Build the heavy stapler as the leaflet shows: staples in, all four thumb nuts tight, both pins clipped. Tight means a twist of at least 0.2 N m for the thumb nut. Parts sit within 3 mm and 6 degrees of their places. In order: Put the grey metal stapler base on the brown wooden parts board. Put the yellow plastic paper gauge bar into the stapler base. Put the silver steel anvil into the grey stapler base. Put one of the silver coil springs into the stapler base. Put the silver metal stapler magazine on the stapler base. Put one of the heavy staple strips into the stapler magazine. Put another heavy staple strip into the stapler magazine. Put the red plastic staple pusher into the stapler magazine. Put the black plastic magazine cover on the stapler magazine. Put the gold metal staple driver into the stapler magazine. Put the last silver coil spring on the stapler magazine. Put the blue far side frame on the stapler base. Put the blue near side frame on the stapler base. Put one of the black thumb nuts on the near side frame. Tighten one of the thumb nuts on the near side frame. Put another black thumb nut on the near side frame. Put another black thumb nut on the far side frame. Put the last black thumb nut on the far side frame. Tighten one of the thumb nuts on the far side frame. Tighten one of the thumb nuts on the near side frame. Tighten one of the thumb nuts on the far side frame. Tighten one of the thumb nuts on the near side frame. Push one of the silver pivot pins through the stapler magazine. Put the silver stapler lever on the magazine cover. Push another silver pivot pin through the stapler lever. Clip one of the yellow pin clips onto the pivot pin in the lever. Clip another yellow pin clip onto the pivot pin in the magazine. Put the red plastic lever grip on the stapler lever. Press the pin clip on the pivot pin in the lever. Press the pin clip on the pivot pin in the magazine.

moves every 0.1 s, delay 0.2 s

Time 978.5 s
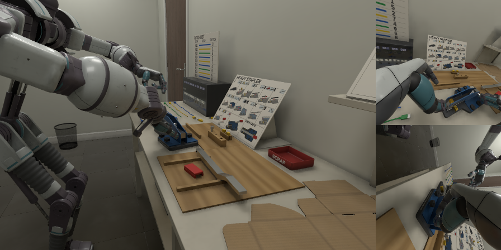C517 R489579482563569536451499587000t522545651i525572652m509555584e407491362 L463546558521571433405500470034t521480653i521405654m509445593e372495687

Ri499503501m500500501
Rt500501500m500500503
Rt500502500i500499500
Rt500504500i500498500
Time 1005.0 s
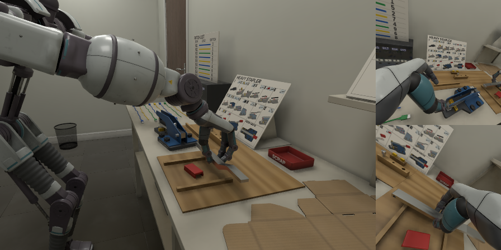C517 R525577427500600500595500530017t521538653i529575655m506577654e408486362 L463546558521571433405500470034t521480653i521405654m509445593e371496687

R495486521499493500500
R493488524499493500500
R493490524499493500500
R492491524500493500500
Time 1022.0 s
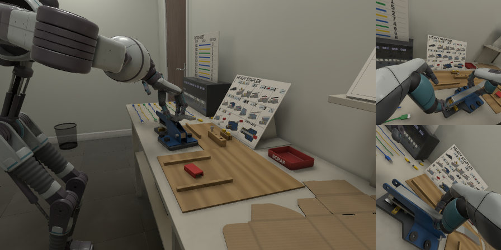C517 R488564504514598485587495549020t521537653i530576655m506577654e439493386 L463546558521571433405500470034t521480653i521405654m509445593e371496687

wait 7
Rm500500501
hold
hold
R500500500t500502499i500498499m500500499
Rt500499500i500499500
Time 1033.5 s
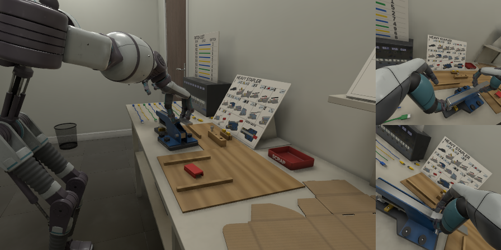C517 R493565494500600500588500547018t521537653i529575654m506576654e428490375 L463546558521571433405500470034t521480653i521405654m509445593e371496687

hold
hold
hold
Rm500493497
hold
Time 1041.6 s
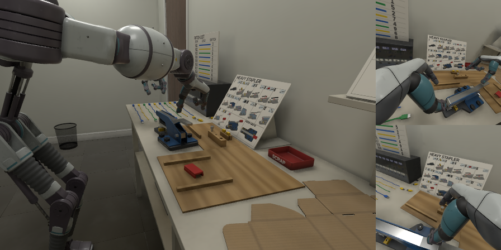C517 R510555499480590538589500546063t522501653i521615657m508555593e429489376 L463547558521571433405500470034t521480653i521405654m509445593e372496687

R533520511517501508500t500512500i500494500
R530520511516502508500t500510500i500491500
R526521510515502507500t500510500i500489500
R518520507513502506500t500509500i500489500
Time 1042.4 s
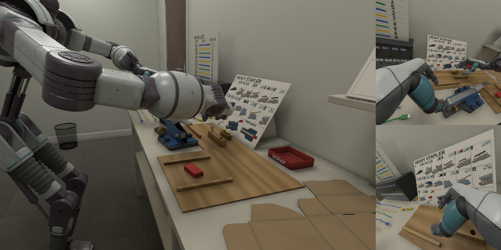C517 R531569508465562571590501544030t521525653i521596655m508555593e437515391 L463546558521571433405500470034t521480653i521405654m509445593e372496687

R502509501504500502500t500504499i500495499m500500499
Rt500499500i500499500m500499500
Rt500502500i500497500
hold
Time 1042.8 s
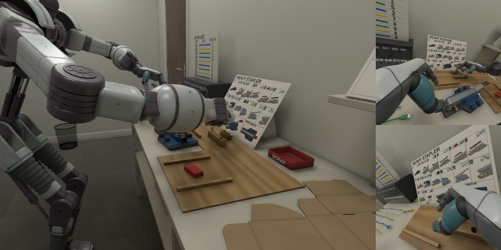C517 R532574508463554575590500543018t521532653i523586654m508555593e437522394 L463546558521571433405500470034t521480653i521405654m509445593e372496687

Ri500499500
Rt501511498i502490498m500501497
Rt500501500i500499500m500501500
Rt500503500i500497500
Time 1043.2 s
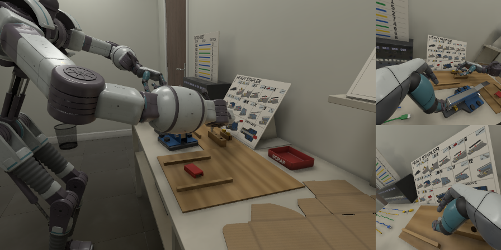C517 R532574508463554576590500543015t522533653i523583655m508554593e437522394 L463546558521571433405500470034t521480653i521405654m509445593e372496687

Rt499495501i499504501
hold
hold
Rt500499500
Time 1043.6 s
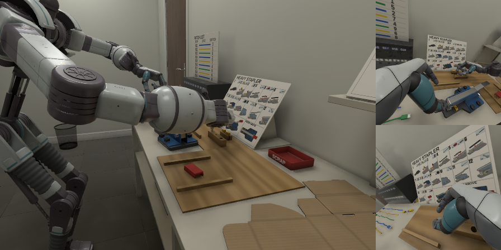C517 R532574508463554576590500543011t522536653i523581654m508555593e437522394 L463546558521571433405500470034t521480653i521405654m509445593e372496687

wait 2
R501501500
R501502500
R500504500
R500505500
R500507500
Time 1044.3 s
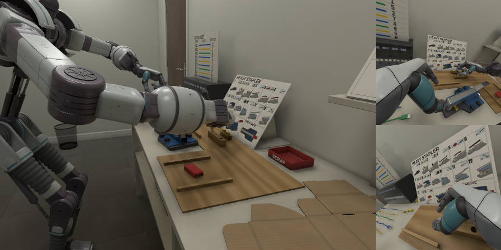C517 R533575508463554576590500543013t521534653i523582655m508555593e437523395 L463546558521571433405500470034t521480653i521405654m509445593e371496687

R500507501
R500507501
R500505501
R500504500
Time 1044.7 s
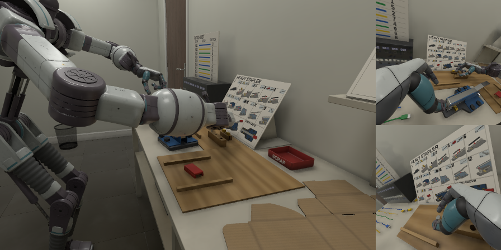C517 R533577508463554576590500543013t521534653i523582655m508555593e437524395 L463546558521571433405500470034t521480653i521405654m509445593e372496687

hold
hold
hold
hold
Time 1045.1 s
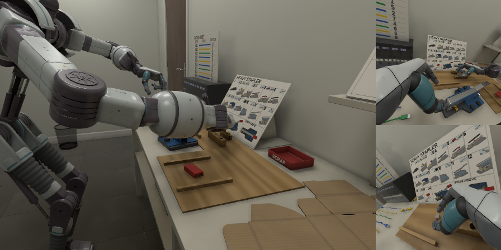C517 R533579509463554576590500543013t521534653i523582655m508555593e437525396 L463546558521571433405500470034t521480653i521405654m509445593e372496687

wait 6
R500501499
R499501499
R499501499
R499500499
R499500500
hold
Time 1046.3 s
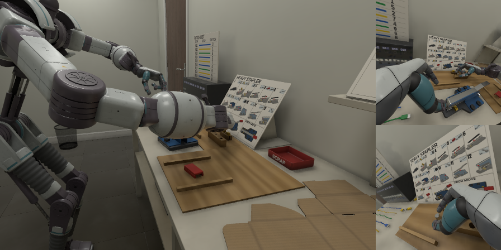C517 R532579508463554576590500543013t521534653i523582655m508555593e436525396 L463546558521571433405500470034t521480653i521405654m509445593e372496687

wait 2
Rt500503500i500498500
Rt500505500i500496500
hold
Rt500504500i501496500
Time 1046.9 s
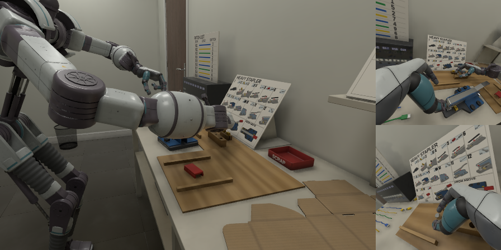C517 R532579508463554576590500543013t521535653i523582655m508555593e436525396 L463546558521571433405500470034t521480653i521405654m509445593e371496687

Rt500504500i501496500
Rt500504500
Rt500504500i500496500
Rt500499500i500498500
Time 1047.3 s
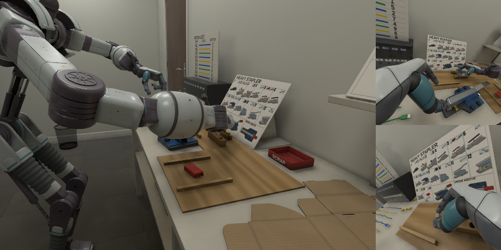C517 R532579508463554576590500543005t522540653i524577655m508555593e436525396 L463546558521571433405500470034t521480653i521405654m509445593e372496687

Rt500502499i500497499m500500499
Rt500506498i501495498m500500496
Rt501509498i501493498
Rm500500496
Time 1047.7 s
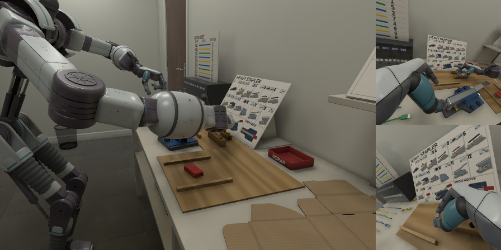C517 R532579508463554576590500543003t522541653i524575655m508555593e436525396 L463546558521571433405500470034t521480653i521405654m509445593e372496687

Rt501508498m500500496
Ri501492498m500500496
R500499500t501508498m500500496
R500498500m500500496
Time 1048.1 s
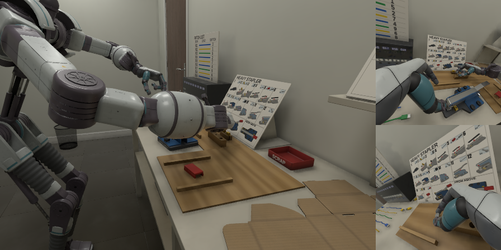C517 R532579508463554576590500543001t522543653i524574655m508555588e436525396 L463546558521571433405500470034t521480653i521405654m509445593e372496687

R500496500
R500494500m500500496
R500492499
R501492499m500500497
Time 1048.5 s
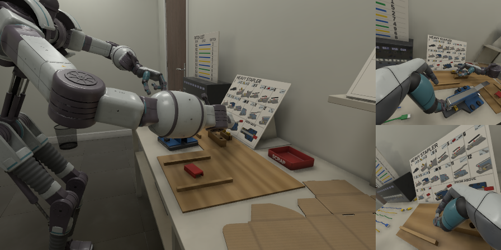C517 R532578508463554576590500543001t522543653i524574655m509555583e436525395 L463546558521571433405500470034t521480653i521405654m509445593e372496687

R501492499
R501492500
R500492500
R500492500e501492498
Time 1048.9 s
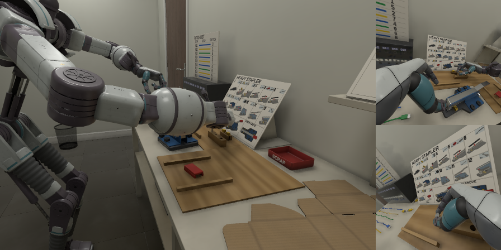C517 R532575508463554576590500543001t522543653i524574655m509555580e436523395 L463546558521571433405500470034t521480653i521405654m509445593e371496687

R500491500
R501489500
R500489500
R500488500
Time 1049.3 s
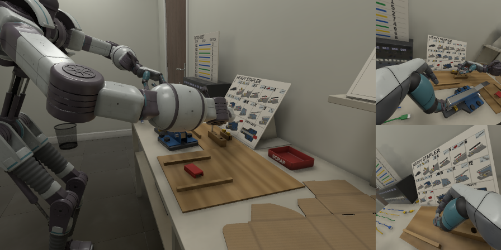C517 R533572508463554576590500543001t522543653i524574655m509555579e437521394 L463546558521571433405500470034t521480653i521405654m509445593e371496687

R500490499
R500495500
R501497500
hold
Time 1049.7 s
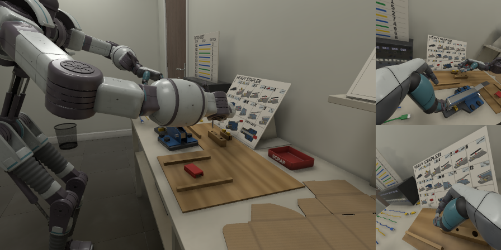C517 R532567508463554576590500543001t522543653i524574655m509555579e437519393 L463546558521571433405500470034t521480653i521405654m509445593e371496687

hold
hold
hold
hold
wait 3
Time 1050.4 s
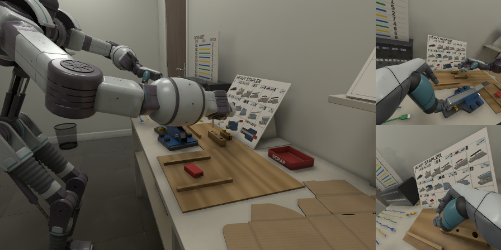C517 R533567508463554576590500543001t522543653i524574655m509555579e437518393 L463546558521571433405500470034t521480653i521405654m509445593e371496687

R496496501499499499500
R492492502497497498500
R486484503494494496500
R480478503492492495500
R476473503490491494500e502470488
R475473504489490493500
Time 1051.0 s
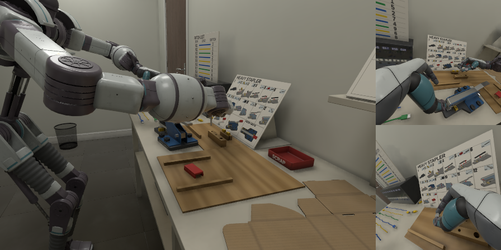C517 R530564509462558572588500547001t522543653i524574655m509555579e437515391 L463546558521571433405500470034t521480653i521405654m509445593e371496687

R475474503490490493500
R475477502490489493500
R476483501491488492500e500480494
R477488501492487490500
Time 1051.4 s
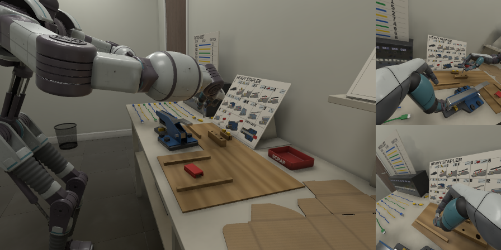C517 R520554510460571558581499558001t522543653i524574655m509555579e437504386 L463546558521571433405500470034t521480653i521405654m509445593e371496687

R477493501493487490500
R477494501493488490500
R477494500493488490500
R477494500493488491500
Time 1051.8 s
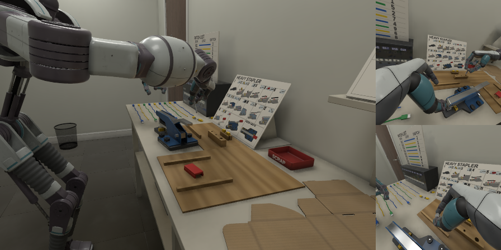C517 R510549509462582542570497571001t522543653i524574655m509555579e437498384 L463546558521571433405500470034t521480653i521405654m509445593e371496687

R476494500493487491500
R476493501494487491500e499489497
R476493501494488490500
R476493500493488490500
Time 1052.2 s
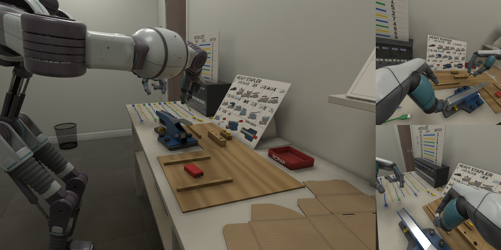C517 R501547509468591527557495582001t522543653i524574655m509555579e435495382 L463546558521571433405500470034t521480653i521405654m509445593e371496687

R475494500493488490500
R476494501493488490500
R476497502494488490500
R476500503496488490500
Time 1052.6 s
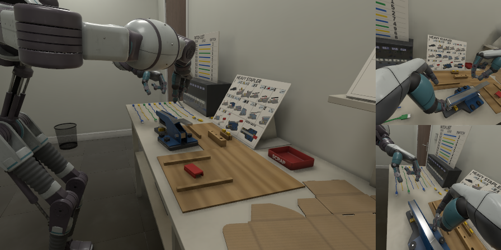C517 R491545509478597514542496591001t522543653i524574655m509555579e434491381 L463546558521571433405500470034t521480653i521405654m509445593e371496687

R475503506499488490500
R474507508502487490500e495501495
R473509509503487490500
R473510509503487489500
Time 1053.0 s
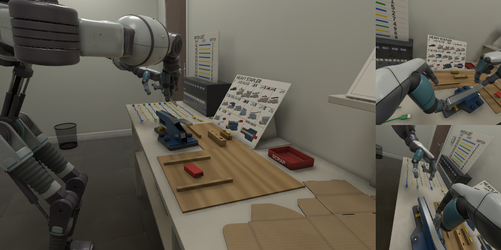C517 R482545510491599505525497597001t522543653i524574655m509555579e433490379 L463546558521571433405500470034t521480653i521405654m509445593e371496687

R473509509504488489500
R473510509504488489500
R474510509504488489500
R474510509504487489500
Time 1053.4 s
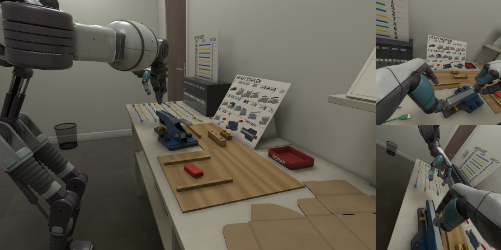C517 R472549514506599509507490599001t522543653i524574655m509555579e430492377 L463546558521571433405500470034t521480653i521405654m509445593e371496687

R475510508504487489500
R475510508504488489500e495504497
R475510509504488490500
R476512510504488490500
